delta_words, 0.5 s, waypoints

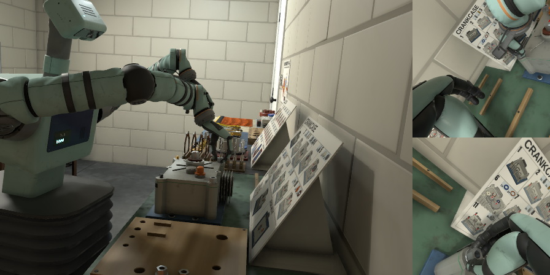R 59 261 1091, 1 100 0, 91 -1 -42, 13, tips 11 26 105, 18 52 105, 3 51 105. L -22 148 1289, 0 100 0, -89 1 46, 66, tips 13 0 105, 20 -79 106, 5 -78 105. Camera 1241, 1 18 98, 100 -6 0

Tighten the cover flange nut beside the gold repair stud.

R down 1 away 1 ccw 41 tipleft 1 open 15t501493500i500508500m500510500 L away 1 cw 1 open 1t500500500i500500500m501500500
